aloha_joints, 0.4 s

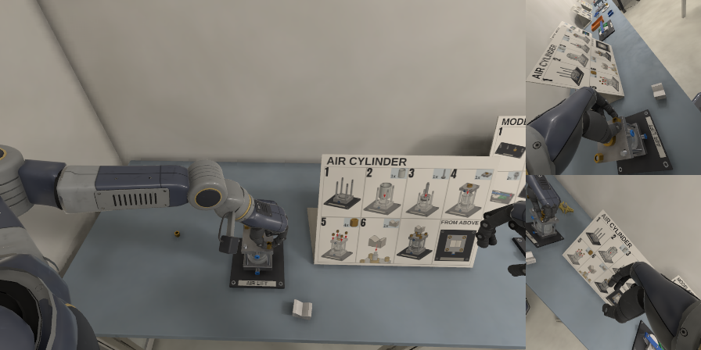R joints 80 69 -55 116 85 -92 -2, 402 -293 290, 0 0 -100, 87 50 0, 34, tips 15 22 125, 23 71 125, 6 71 125, -10 41 66, -21 39 60. L joints 52 85 -106 111 83 -41 -7, 414 87 130, 0 1 -100, -42 91 1, 0, tips 15 -36 123, 16 -57 125, 7 -44 67, -10 -41 59, -21 -40 54. Torso joints 653. Base. Head 15 45. Camera 112 20 667, 68 18 -71, 26 -97 0
[0.916, 1.479, -1.846, 1.930, 1.456, -0.712, -0.125, 0.00, 0.015, -0.036, 0.123, 0.016, -0.057, 0.125, 0.007, -0.044, 0.067, -0.010, -0.041, 0.059, -0.021, -0.040, 0.054, 1.392, 1.209, -0.968, 2.021, 1.487, -1.611, -0.037, 0.36, 0.015, 0.022, 0.125, 0.023, 0.071, 0.125, 0.006, 0.071, 0.125, -0.010, 0.041, 0.066, -0.021, 0.039, 0.060, 0.653, 0.000, 0.000, 0.000, 0.263, 0.787]

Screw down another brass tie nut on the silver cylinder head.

[0.828, 1.369, -1.701, 1.683, 1.878, -1.054, -0.979, 0.00, 0.017, -0.052, 0.117, 0.019, -0.040, 0.117, 0.007, -0.045, 0.063, -0.010, -0.042, 0.056, -0.021, -0.041, 0.051, 1.392, 1.209, -0.968, 2.020, 1.487, -1.611, -0.038, 0.36, 0.015, 0.022, 0.125, 0.023, 0.071, 0.125, 0.006, 0.071, 0.125, -0.010, 0.041, 0.065, -0.021, 0.039, 0.060, 0.654, 0.000, 0.000, 0.000, 0.263, 0.784]
